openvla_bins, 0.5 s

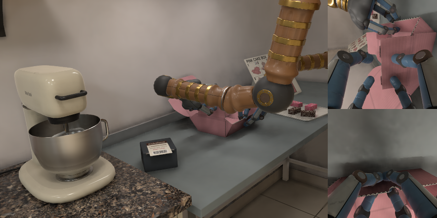R 375 59 1339, -36 84 40, -93 -33 -16, 2, tips 0 -9 177, 10 0 179, 0 13 177, -12 1 177. L 202 -39 1290, 71 17 68, 31 80 -51, 64, tips 0 42 178, 42 0 179, 0 -42 179, -42 0 179. Base. Camera 1351, -8 -96 -27

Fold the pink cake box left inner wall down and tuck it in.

114 125 143 127 131 129 0 128 128 128 128 128 128 128 128 128 128 128 128 107 126 140 130 131 125 84 128 128 128 128 128 128 128 128 128 128 128 128 128 128 128
